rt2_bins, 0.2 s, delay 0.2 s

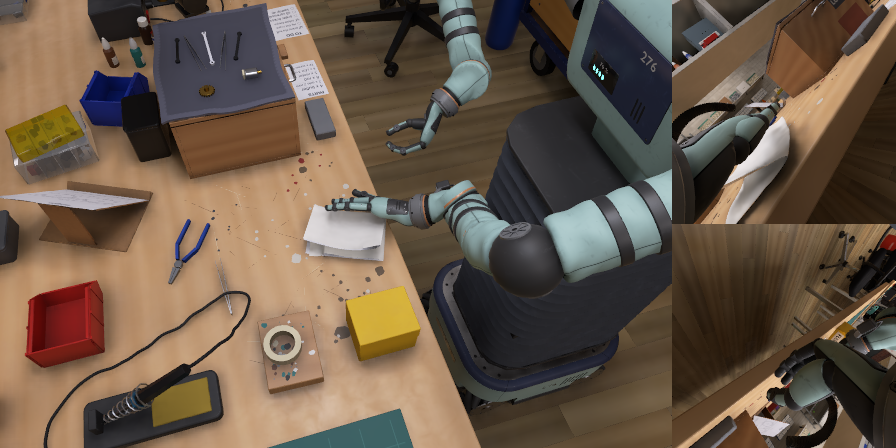R 350 -251 778, 89 -34 -31, 21 90 -37, 15, tips 12 26 105, 18 54 105, 3 53 106. L 465 -78 743, 43 -19 -88, -81 35 -47, 24, tips 46 -87 62, 22 -119 83, 4 -129 85. Camera 669 472 1602, -14 -55 -83, -96 27 -1

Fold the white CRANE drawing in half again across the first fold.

0 128 128 128 128 128 128 206 128 128 128 128 128 128 128 128 128 135 125 115 126 123 128 178 128 128 128 128 128 128 128 128 128
